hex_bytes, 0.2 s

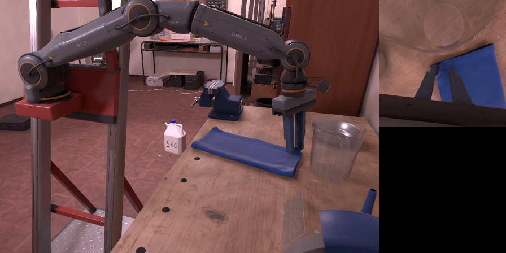R 315 386 720, 14 99 -5, -85 10 -51, 30. Camera 1301, 0 40 92, 100 1 0

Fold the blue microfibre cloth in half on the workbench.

7E986E67E82079877EC3E
